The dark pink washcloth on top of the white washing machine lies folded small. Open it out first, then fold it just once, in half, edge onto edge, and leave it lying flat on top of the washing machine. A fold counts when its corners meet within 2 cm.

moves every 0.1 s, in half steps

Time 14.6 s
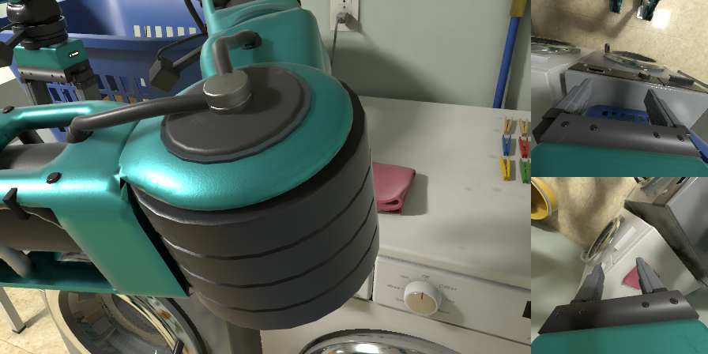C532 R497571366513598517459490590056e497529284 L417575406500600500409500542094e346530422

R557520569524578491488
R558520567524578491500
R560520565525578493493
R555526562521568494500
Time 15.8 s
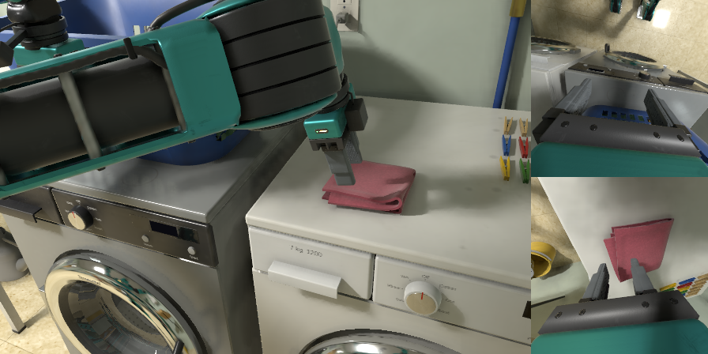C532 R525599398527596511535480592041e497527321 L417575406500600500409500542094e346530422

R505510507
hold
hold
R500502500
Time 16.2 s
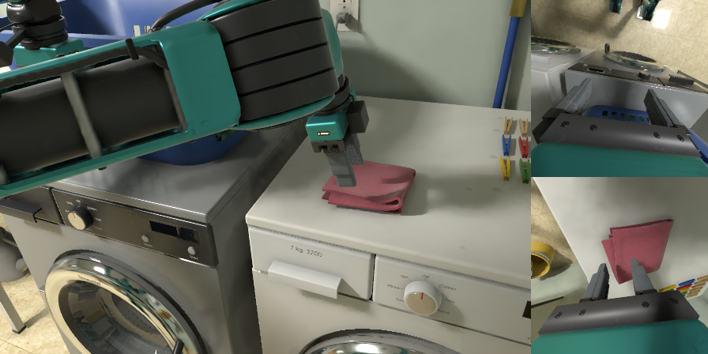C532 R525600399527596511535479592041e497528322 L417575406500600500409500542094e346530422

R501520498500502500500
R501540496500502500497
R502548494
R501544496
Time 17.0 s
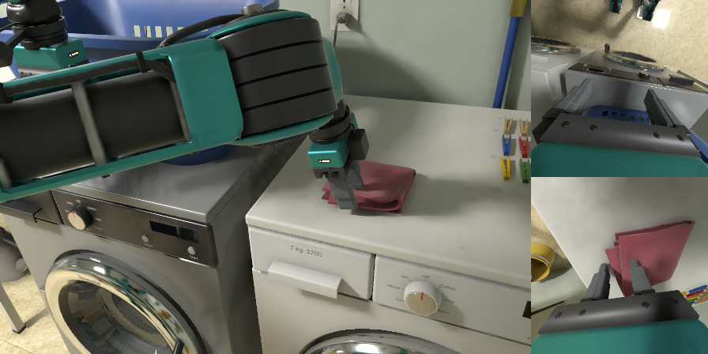C532 R525611397527596510536480591038e497532324 L417575406500600500409500542094e346530422

hold
hold
R500502500
R500506500
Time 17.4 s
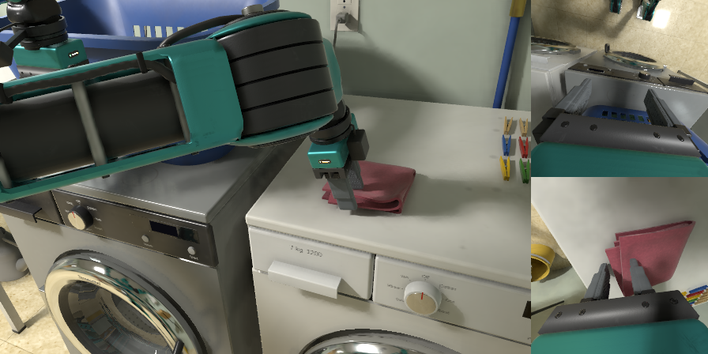C532 R525611397527596511536480591038e497532324 L417575406500600500409500542094e346530422

R502510501
R502512501
R500512500
R500512500
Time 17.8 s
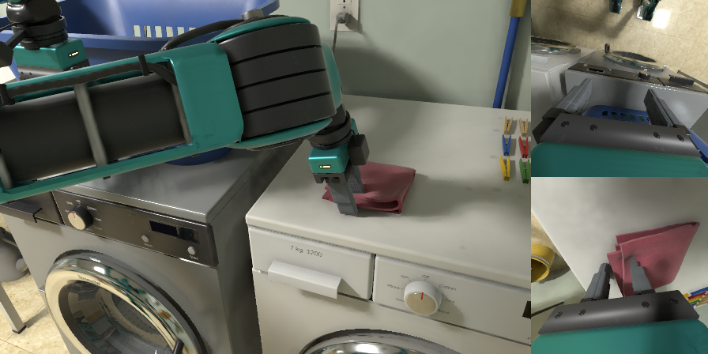C532 R525613398527596511536480591038e497533325 L417575406500600500409500542094e346530422

R500512500
R500514500
R500500500
hold
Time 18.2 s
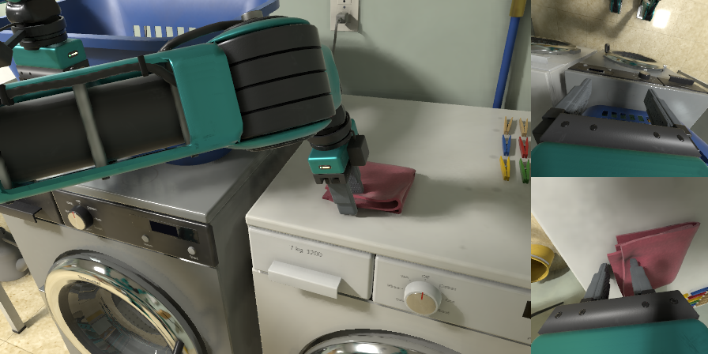C532 R526613398527596511536479591038e497533325 L417575406500600500409500542094e346530422

hold
hold
hold
hold
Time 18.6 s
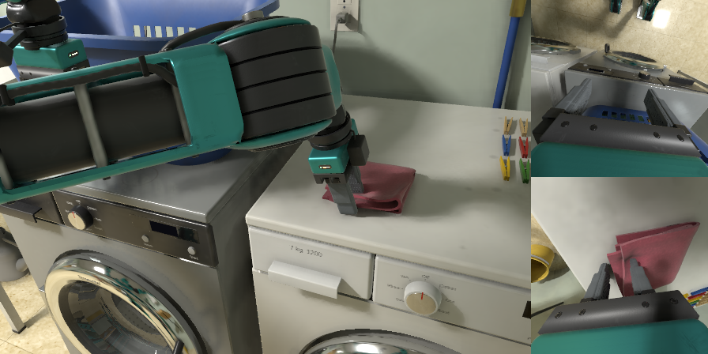C532 R526613398527596511536480591038e497533325 L417575406500600500409500542094e346530422

R500502503503498500495
R502502507507498498491
hold
R500504500496500502495
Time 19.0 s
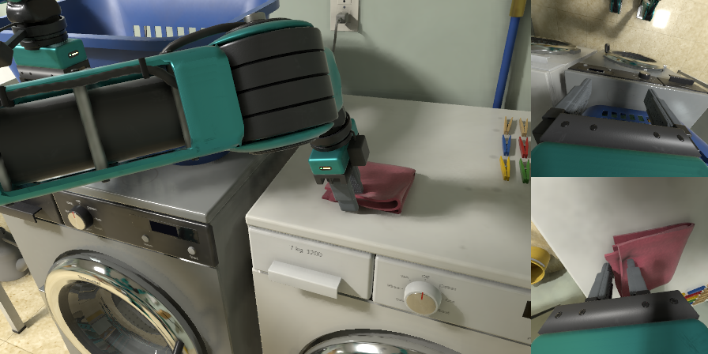C532 R526613399528595514535476591025e497533324 L417575406500600500409500542094e346530422

R503500500475504510500
R500498500457510518496
R497498503457510518500
R499500502466508515500
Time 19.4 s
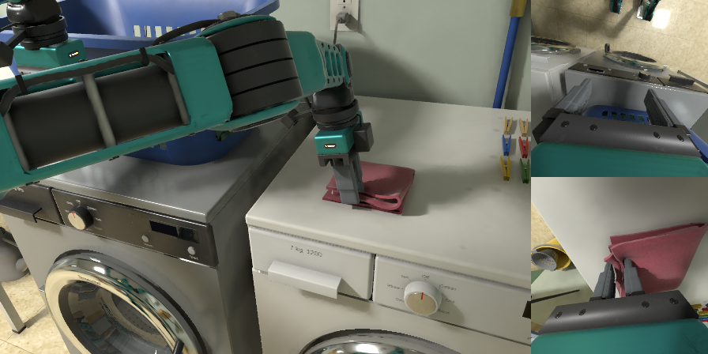C532 R526612399517598487542505591020e492536339 L417575406500600500409500542094e346530422

R499500502470506513491
R503500505475504510500
R502502507483502507500
R501504508496500502494
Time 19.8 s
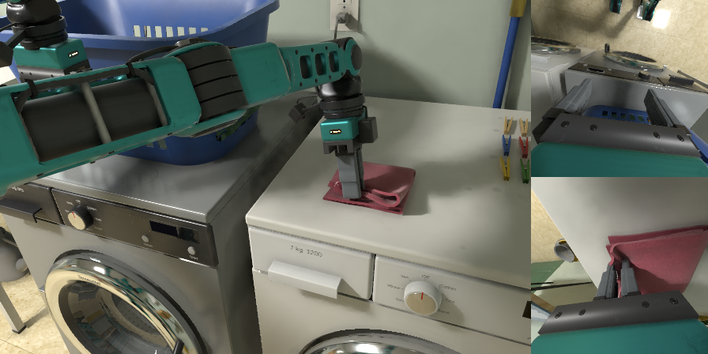C532 R527612400510595472543521588011e478545357 L417575406500600500409500542094e346530422

R503506508508498497500
R502506504511498496495
R497504500507500498495
R498496499505498497495
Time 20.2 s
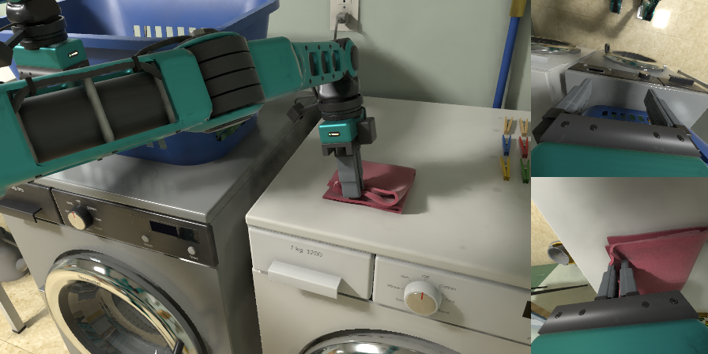C532 R527612401513597478543515589010e483542352 L417575406500600500409500542094e346530422

R498484493512496495500
R498472487518496492500
R495472488517496493500
R494484495510498498500
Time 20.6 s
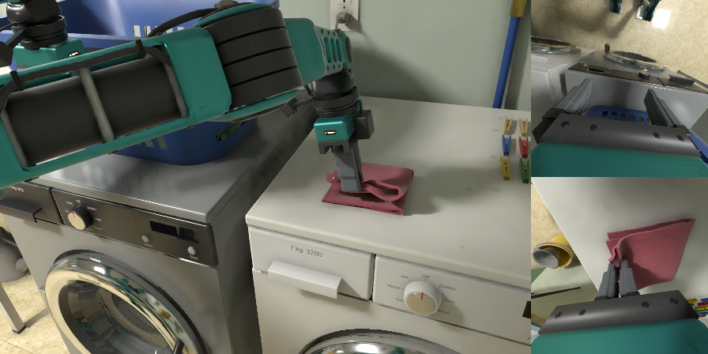C532 R526607399518598490541502591010e491533339 L417575406500600500409500542094e346530422

R498496499
hold
hold
hold
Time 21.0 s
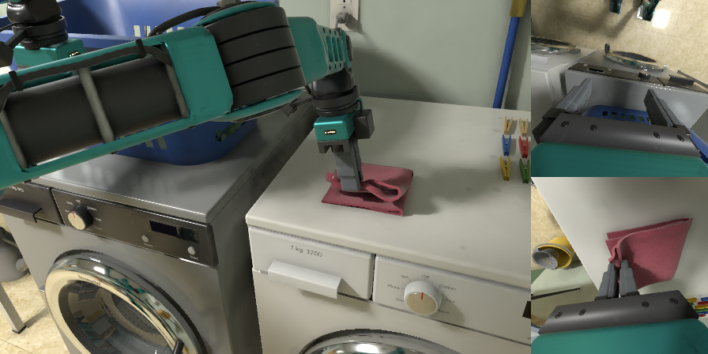C532 R526606399518598490541502591010e492533337 L417575406500600500409500542094e346530422

hold
R485502492503500503500
R468502482507500504500
R456502475512500505500e522484445
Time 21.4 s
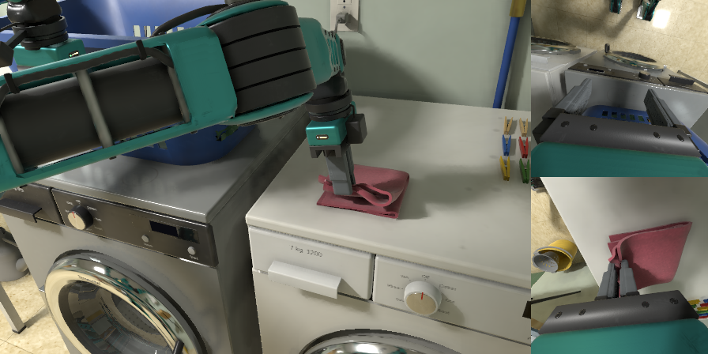C532 R521607396517598494541499591010e494532333 L417575406500600500409500542094e346530422

R446504471513500509500e520482438
R441504470515498510500e518490436
R441504470513498509500
R443504468513500509500
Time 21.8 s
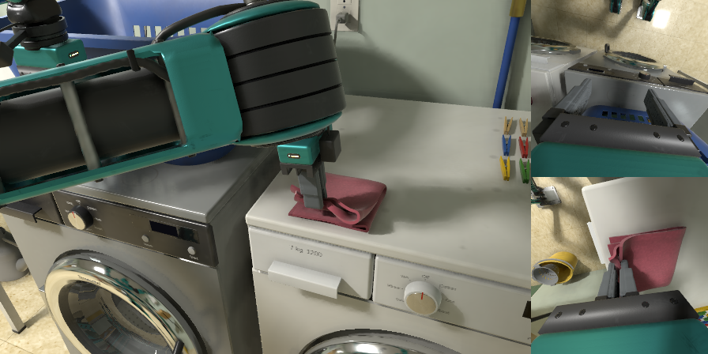C532 R509608390510599505540491591009e498529319 L417575406500600500409500542094e346530422

R444504470513500509500
R456504477510500506500
R471502485506500505500
R485500492505500504500
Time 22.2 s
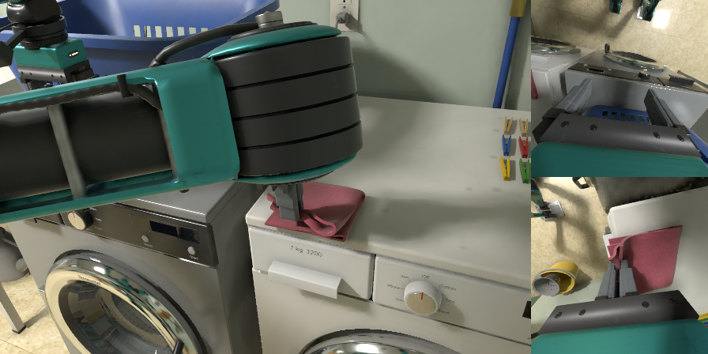C532 R500608385506599512541487590009e499530309 L417575406500600500409500542094e346530422

R494500498
hold
hold
R506494511
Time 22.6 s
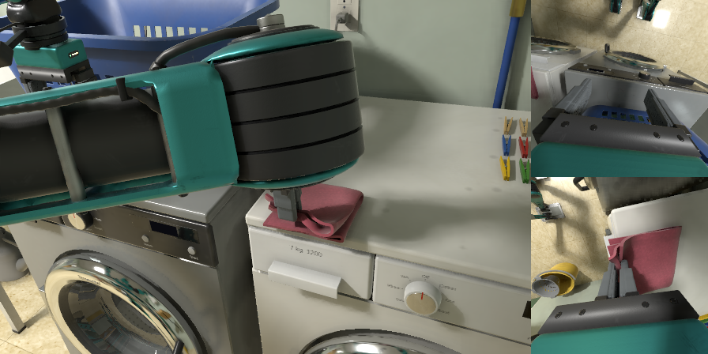C532 R500608385506599513541486590009e499531308 L417575406500600500409500542094e346530422

R511482523
R514460533504500498500
R518436540508500497500
R521426545510502495500
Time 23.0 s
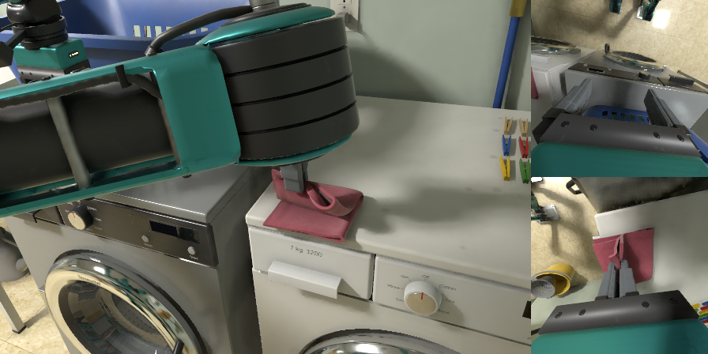C532 R503597393507598517541482589009e499528311 L417575406500600500409500542094e346530422

R526426555512502495500
R531438567512502495500
R536450577514502493500e488480550
R538470584515502492500e484484558
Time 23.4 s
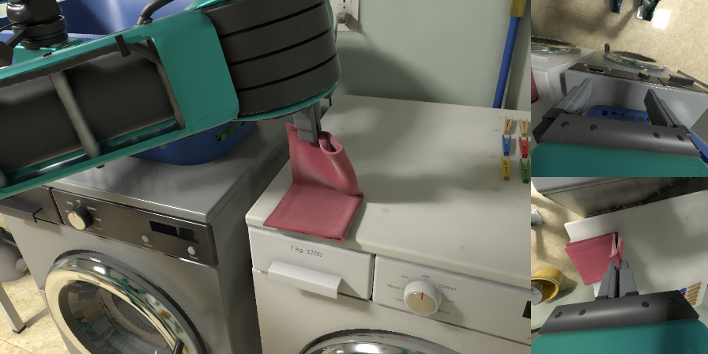C532 R511585409512596526542471586009e497524320 L417575406500600500409500542094e346530422

R543484588517502493500
R543506588517502493500
R541522587517502493500
R539540580517504493500
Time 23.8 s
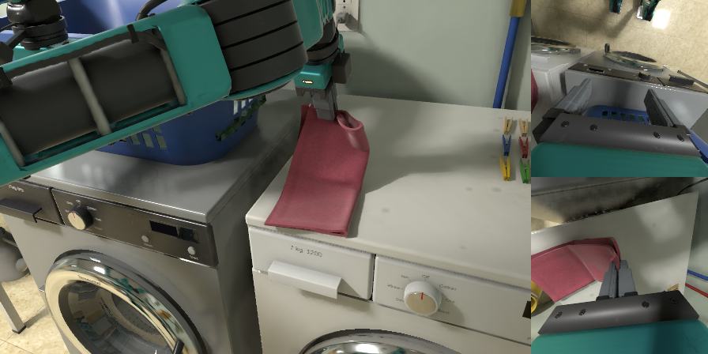C532 R520587428516592537542460582007e493527335 L417575406500600500409500542094e346530422

R536554571517504493500
R528564559514502493500
R523568547511500494500
R516570533510502495500
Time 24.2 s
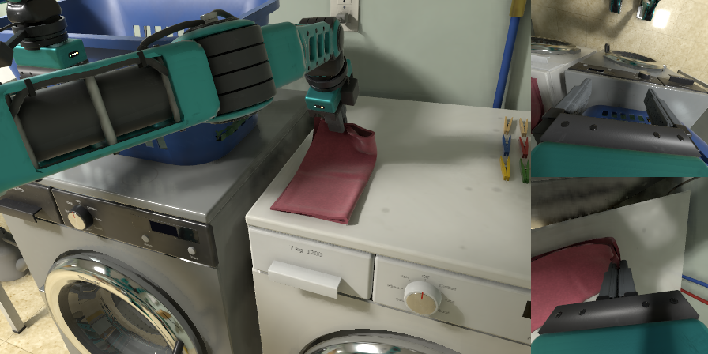C532 R525601440520587545541451577007e486538348 L417575406500600500409500542094e346530422

R513568522508502497500
R509554514505500497500
R506536508504500498500
R502518504
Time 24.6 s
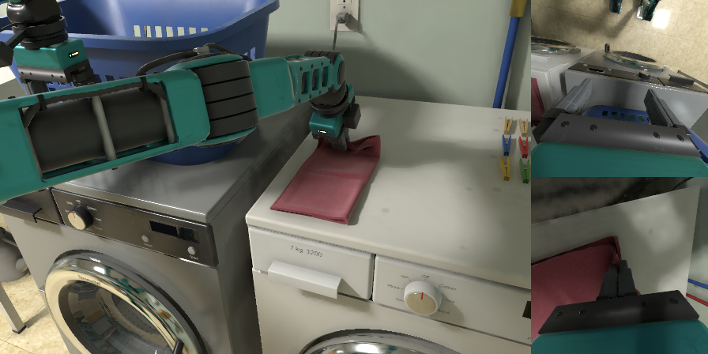C532 R527611443521585548541448575007e481546353 L417575406500600500409500542094e346530422

hold
R500502500
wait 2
R500500500500500500517
hold
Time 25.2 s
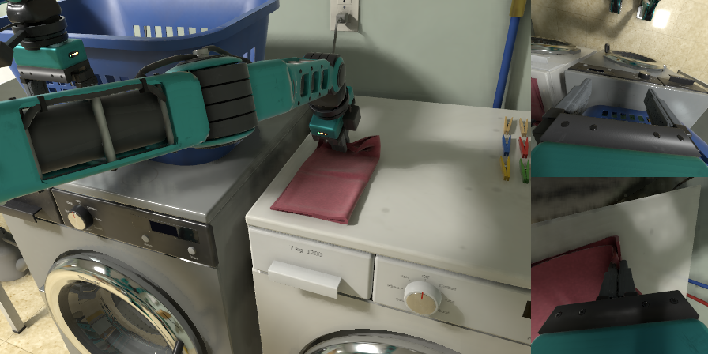C532 R527611443521585548541448575007e481547353 L417575406500600500409500542094e346530422

hold
hold
R500498500
R500486500
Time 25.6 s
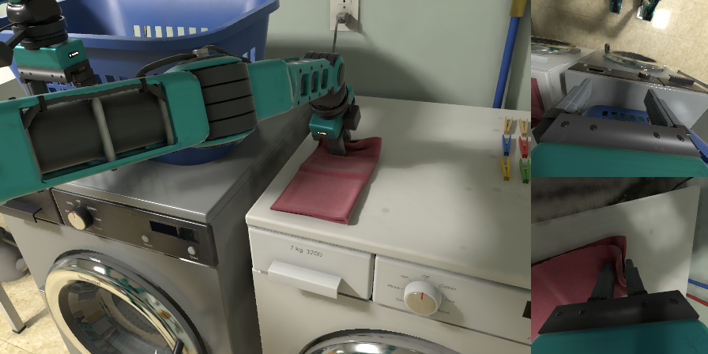C532 R527611443521585548541448575024e481547353 L417575406500600500409500542094e346530422

R498472499500502500500
R496468499502514507500
R490474496504528517503
R484486497506546529500
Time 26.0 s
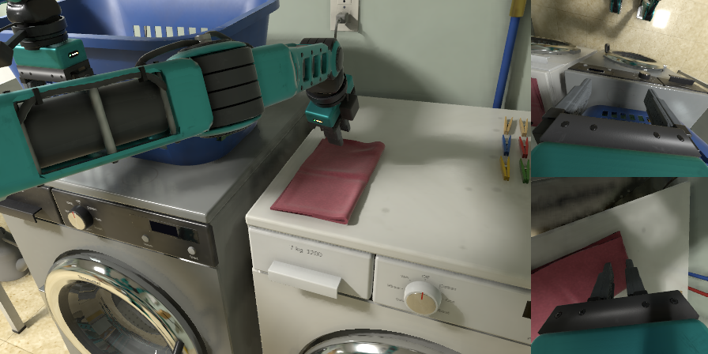C532 R526605442521586547552449569024e483543351 L417575406500600500409500542094e346530422

R480496496510560538500
R477502499511566542500
R477504496510568543500
R477506496510568543500
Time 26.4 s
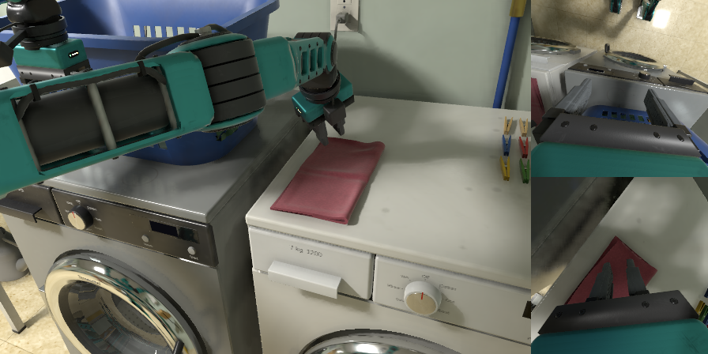C532 R521605442517588544590468530027e484541351 L417575406500600500409500542094e346530422

R477504496510568540503
R476504497508568542500e501488496
R479504497510566540500
R482502500509552532500
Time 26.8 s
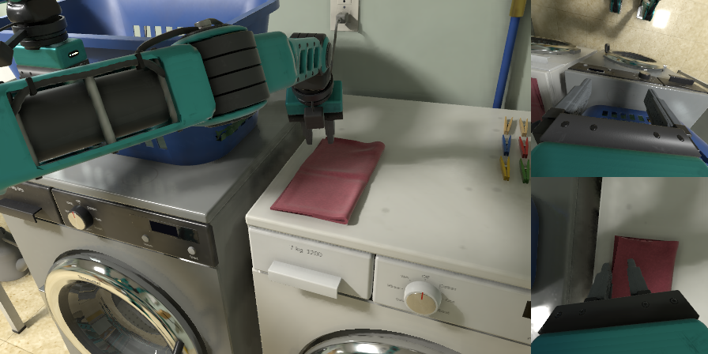C532 R516606441511589544598498479030e485539350 L417575406500600500409500542094e346530422

R489502498504536522500
R493502499502518513500
hold
hold
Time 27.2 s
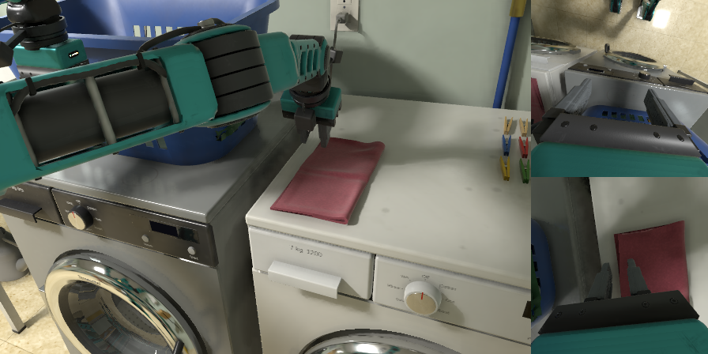C532 R514606441509589544592509463030e485539349 L417575406500600500409500542094e346530422

hold
R500502500
R499506502
R497508503500502500500
R496510505
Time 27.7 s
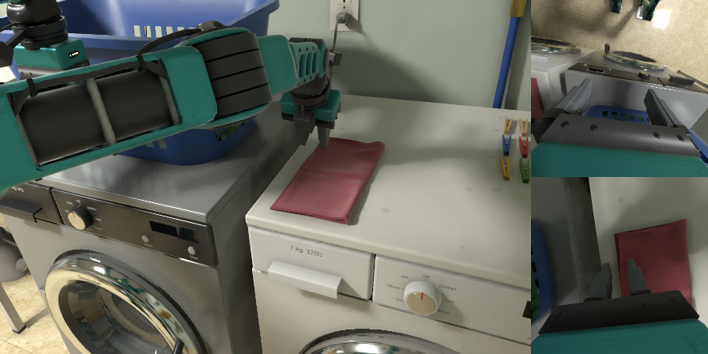C532 R514607441509589544592509462030e485540350 L417575406500600500409500542094e346530422

R496510505
R496510505
R499510504500502500500
R499510502
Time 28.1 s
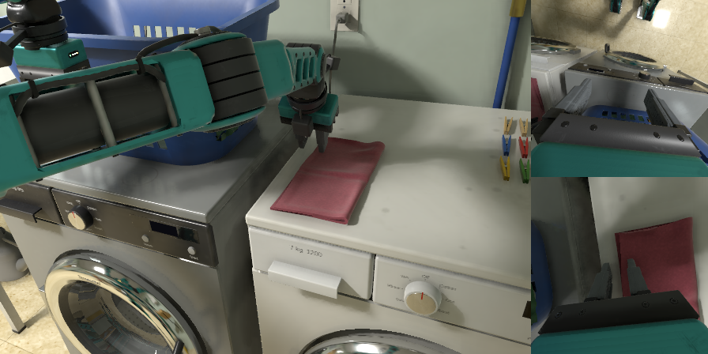C532 R513610442509589544592509462030e484541351 L417575406500600500409500542094e346530422

R499510502
R500510500
R500510500
R500510500
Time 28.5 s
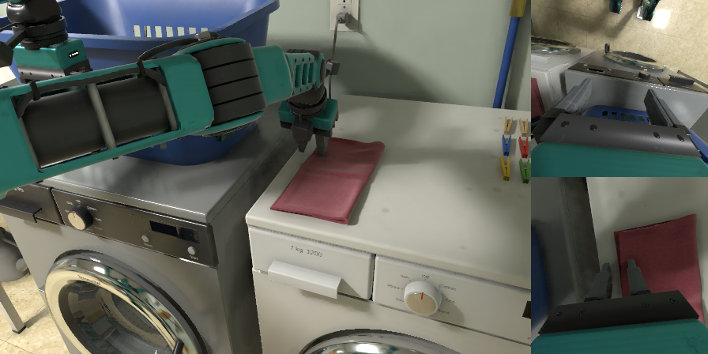C532 R513612442509589544592509462030e483543351 L417575406500600500409500542094e346530422

R499512502
R500512500
R500500500
hold
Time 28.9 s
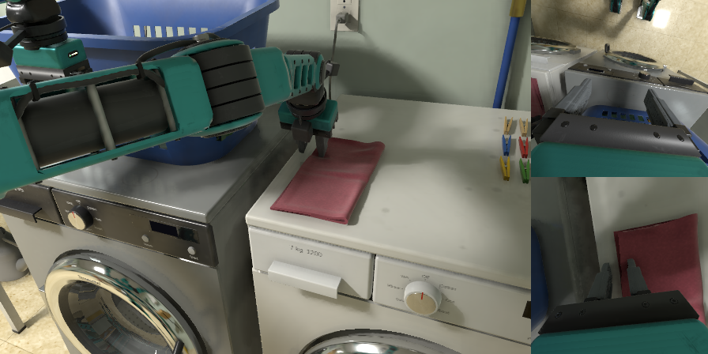C532 R513612442510589544592509461030e483543352 L417575406500600500409500542094e346530422

hold
hold
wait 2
R504502498500500500488
R510502495500500500478
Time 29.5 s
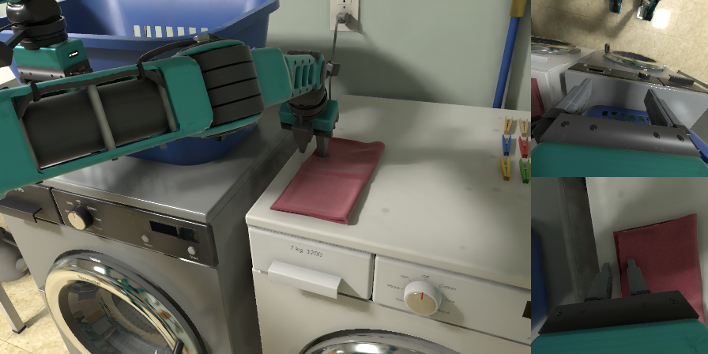C532 R514612442510589544592509462030e483543352 L417575406500600500409500542094e346530422

R514502493
R514502493499500502474
hold
R500500500500500500500
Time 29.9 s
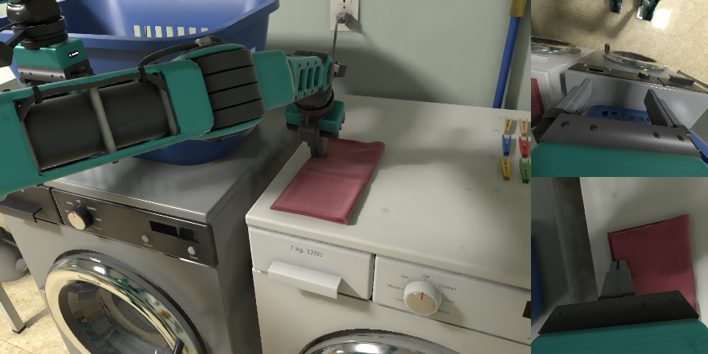C532 R516613441509590544592509462003e483544351 L417575406500600500409500542094e346530422

hold
hold
R500492500
R500482500
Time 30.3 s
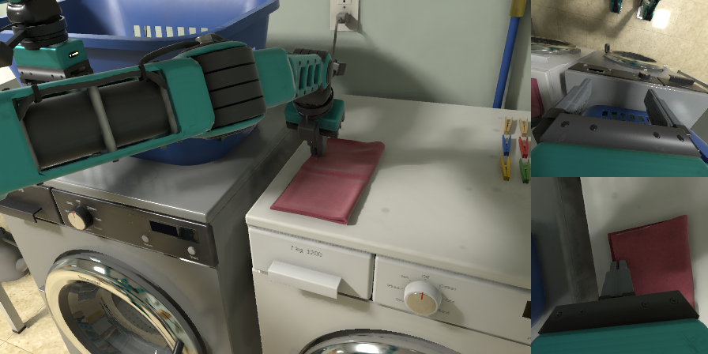C532 R516611441509589544592509461003e483543351 L417575406500600500409500542094e346530422

R500472500
R500470500
R502480501
hold
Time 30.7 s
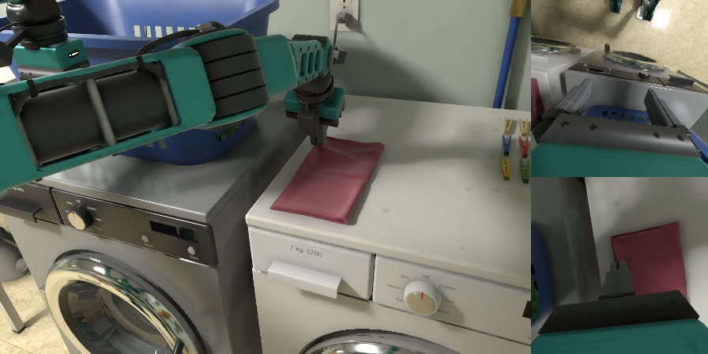C532 R516606441509590544592509461003e484540350 L417575406500600500409500542094e346530422

R499498502
hold
hold
hold
R514480493501502496500
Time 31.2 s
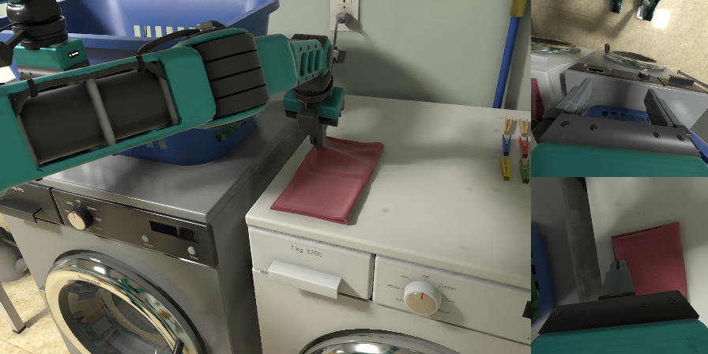C532 R516606441509590544592509461003e484540350 L417575406500600500409500542094e346530422

R529460485502502491500
R547448477505502488500
R563450470505504486500
R574458467503504484500
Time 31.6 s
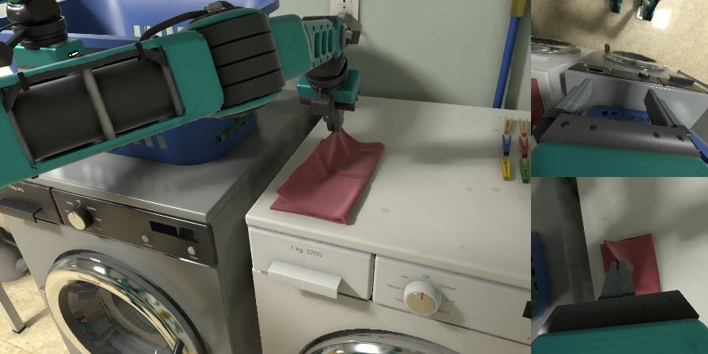C532 R526596436518587546591502460003e489534344 L417575406500600500409500542094e346530422

R578470462505504483500
R584484459506506481500
R587498459505506483500
R584512462505506483500
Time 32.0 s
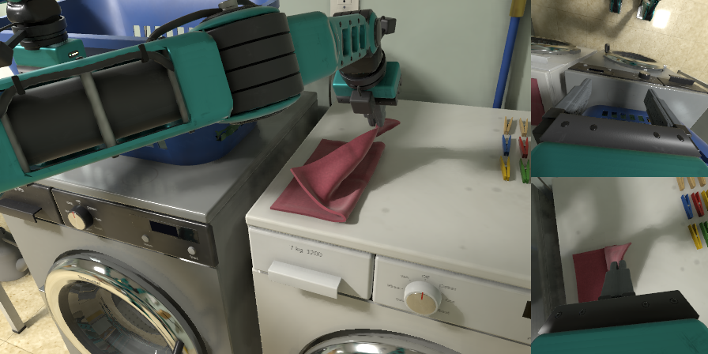C532 R544592428531582548589492456003e492534337 L417575406500600500409500542094e346530422

R580524464505504483500
R573536465505504483500
R566546470506506484500
R551554478505504486500
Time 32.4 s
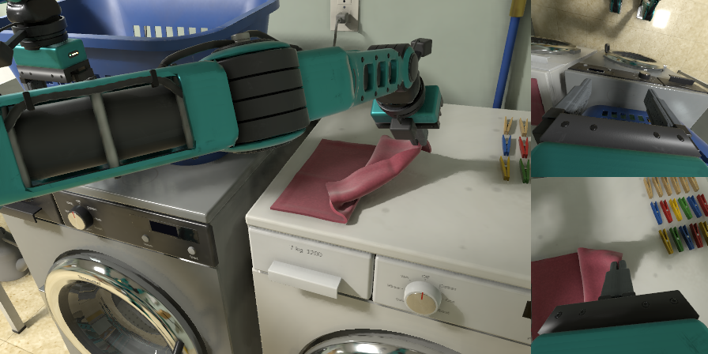C532 R560600420542576550586483452003e493541336 L417575406500600500409500542094e346530422

R536556483502502489500
R523546489502502491500
R512532495502502494500
R506516500
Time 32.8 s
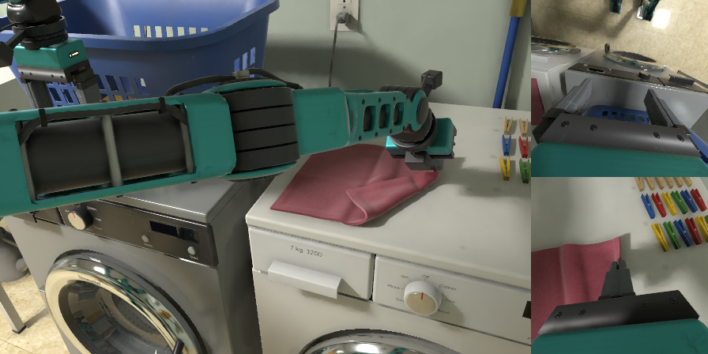C532 R566610417548572550584478451003e491549338 L417575406500600500409500542094e346530422

hold
hold
hold
hold
R508500497
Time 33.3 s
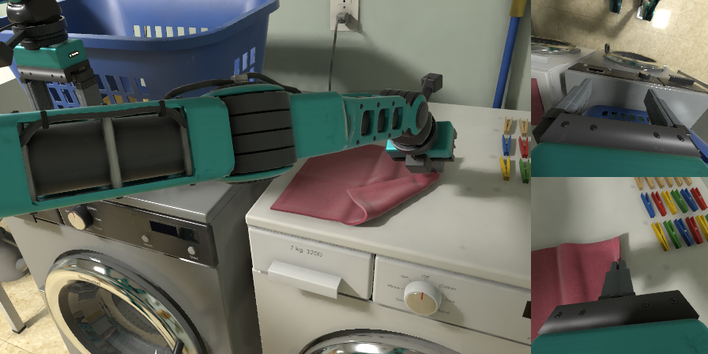C532 R566610417548572550584478451003e491549339 L417575406500600500409500542094e346530422

R514500493500500500521
R510502495
hold
hold
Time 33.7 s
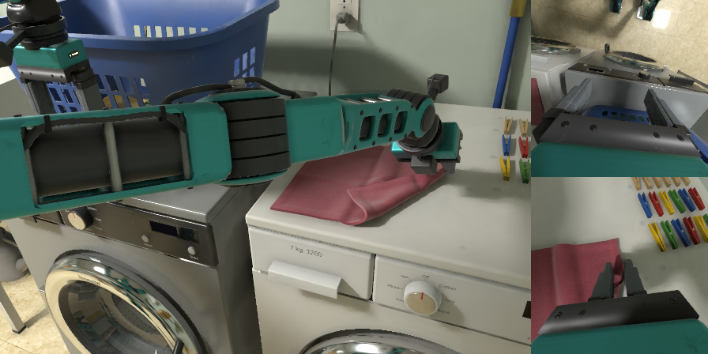C532 R568610416548572550584478451024e489551340 L417575406500600500409500542094e346530422

hold
hold
R500498500
R500486500
R498472499
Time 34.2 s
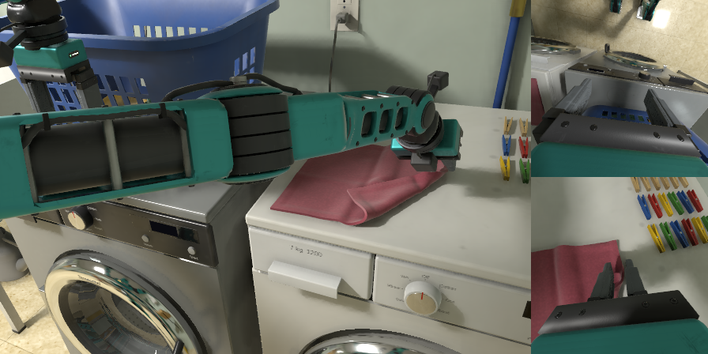C532 R568608417548572550584478451024e490550340 L417575406500600500409500542094e346530422

R484464494498504509500
R467464489494512516505
R448470481489522528500
R433476473484528539507e505446491 Le500498500
